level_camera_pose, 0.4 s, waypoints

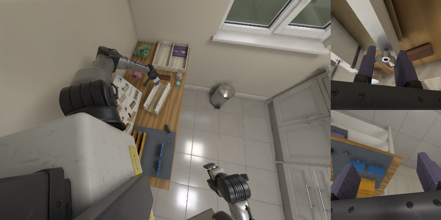R 229 618 -111, 0 100 0, 34 0 -94, 94. L -83 839 596, 17 98 11, -57 0 82, 33. Base. Head 70 69. Camera 1808, 0 93 36, 100 0 0
R557654222500600500534500406094 L479710399517598511443500582033 B500500500 E500500

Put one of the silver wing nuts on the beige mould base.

L479712399517598511443500582001
